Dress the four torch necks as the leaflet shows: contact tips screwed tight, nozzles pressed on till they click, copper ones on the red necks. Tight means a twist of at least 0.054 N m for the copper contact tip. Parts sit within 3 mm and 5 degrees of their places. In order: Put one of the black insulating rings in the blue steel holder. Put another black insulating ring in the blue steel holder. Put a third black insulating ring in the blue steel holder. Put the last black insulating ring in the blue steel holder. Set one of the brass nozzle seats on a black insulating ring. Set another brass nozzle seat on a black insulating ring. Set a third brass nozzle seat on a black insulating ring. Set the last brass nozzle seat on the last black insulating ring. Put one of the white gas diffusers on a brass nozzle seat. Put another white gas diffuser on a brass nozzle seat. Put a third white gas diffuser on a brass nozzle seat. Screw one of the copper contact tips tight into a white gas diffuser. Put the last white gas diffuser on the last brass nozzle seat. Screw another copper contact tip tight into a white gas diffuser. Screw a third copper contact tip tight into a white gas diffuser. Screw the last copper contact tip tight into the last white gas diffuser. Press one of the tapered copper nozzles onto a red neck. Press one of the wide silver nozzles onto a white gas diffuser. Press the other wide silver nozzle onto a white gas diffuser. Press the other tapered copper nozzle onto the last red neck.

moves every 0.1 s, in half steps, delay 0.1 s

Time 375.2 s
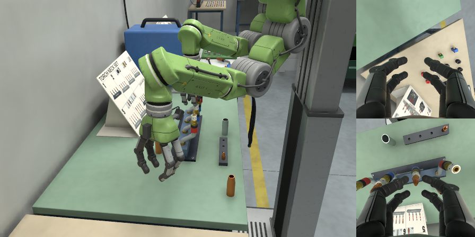C527 R510615518501600498481498402026t518479646i518521647m482521646r482479646e573573560 L485610406491599494580503440034t518525647i518475646m482475646r482525646e548571453

R501498492500432500500
R501498492500432500500
R501498492498434501500
R504498492498432501500
R506500491500432500500
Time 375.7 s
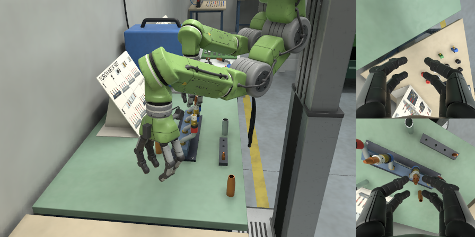C527 R511615515501600498544498410026t518479646i518521647m482521646r482479646e572570559 L485610406491599494580503440034t518525647i518475646m482475646r482525646e548571453

R507498493500432500500
R510498493500432500500
R511498492500432500500
R511498495500432500500
R512498496498432501500
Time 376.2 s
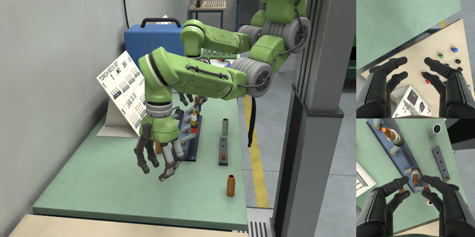C527 R513615514502600500589498455026t518479646i518521647m482521646r482479646e573568559 L485610406491599494580503440034t518525647i518475646m482475646r482525646e548571453

R512498496498434501500
R513498498500432500500
R513500501500432500500
R514500502500432500500
R515502504500432500500
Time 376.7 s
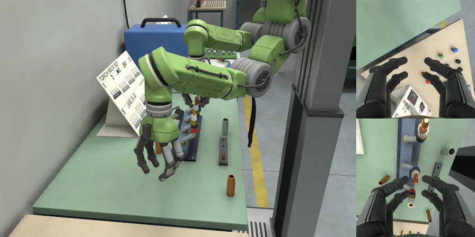C527 R516615514502600501598498518026t518479646i518521647m482521646r482479646e575565560 L485610406491599494580503440034t518525647i518475646m482475646r482525646e548571453

R513500505500432500500
R511498505498432501500
R511500505500432500500
R510500508500432500500
R511498509500432500500e509504506
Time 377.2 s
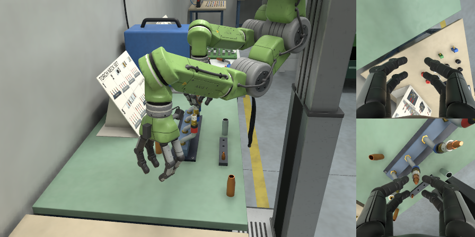C527 R519615515501600502568498574026t518479646i518521647m482521646r482479646e578562562 L485610406491599494580503440034t518525647i518475646m482475646r482525646e548571453

R510496510500432500500e509506506
R507498510500432500500e506504505
R505498511500432500500e506502505
R505500511500432500500
R504500512500434500500e506502505 Le500498500
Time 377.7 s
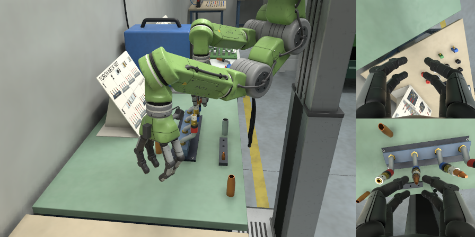C527 R519615518500600502510498600026t518479646i518521647m482521646r482479646e580563564 L485610406491599494580503440034t518525647i518475646m482475646r482525646e548572453

R502500510500440500500e505502504
R501498509500448500500e504498502
R500500507500460500500e501500502
R502502506500472500500e501506502
R502500503500484500500e500508500 Le500500500
